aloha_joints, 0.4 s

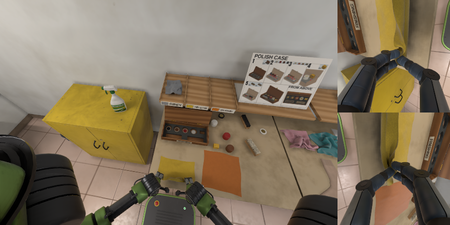R joints -49 -32 111 1 -80 37, 267 -83 897, 61 12 -79, 77 16 62, 0, tips 0 -6 146, 12 4 148, -12 5 147. L joints -45 -33 112 1 -80 33, 273 89 900, 60 -14 -78, -77 17 -62, 0, tips 0 15 144, 12 3 145, -12 2 145. Torso joints 814. Base. Camera 103 11 1811, 59 9 -80, 14 -99 0
[-0.792, -0.569, 1.952, 0.020, -1.405, 0.571, 0.00, 0.000, 0.015, 0.144, 0.012, 0.003, 0.145, -0.012, 0.002, 0.145, -0.851, -0.561, 1.938, 0.019, -1.403, 0.644, 0.00, 0.000, -0.006, 0.146, 0.012, 0.004, 0.148, -0.012, 0.005, 0.147, 0.814, 0.000, 0.000, 0.000]

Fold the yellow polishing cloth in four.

[-0.751, -0.542, 1.941, 0.034, -1.433, 0.553, 0.00, 0.000, 0.008, 0.142, 0.012, 0.008, 0.143, -0.012, 0.006, 0.143, -0.783, -0.546, 1.933, 0.044, -1.418, 0.597, 0.00, 0.000, 0.005, 0.142, 0.012, -0.005, 0.144, -0.012, -0.004, 0.144, 0.814, 0.000, 0.000, 0.000]
